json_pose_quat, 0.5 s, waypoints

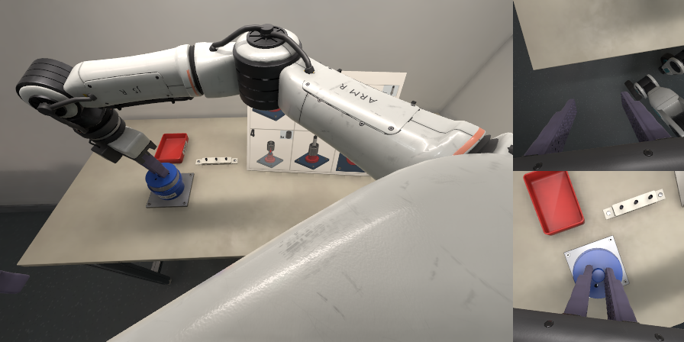R 522 42 101, 11 -16 -98, -83 -56 0, 21. L 362 300 173, 0 0 -100, -48 -88 0, 75. Base. Head -30 53. Camera 134 -37 492, 52 -30 -80, -50 -86 0
{"right": {"position": [0.522, 0.042, 0.101], "rotation": [0.045, 0.879, -0.467, 0.089], "gripper": 0.021}, "left": {"position": [0.362, 0.300, 0.173], "rotation": [0.001, -0.969, 0.249, 0.000], "gripper": 0.075}, "base": [0.000, 0.000, 0.000], "head": [-0.527, 0.926]}

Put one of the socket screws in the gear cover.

{"right": {"position": [0.523, 0.041, 0.104], "rotation": [0.046, 0.877, -0.470, 0.087], "gripper": 0.032}, "left": {"rotation": [0.000, -0.969, 0.249, 0.007]}, "head": [-0.526, 0.925]}
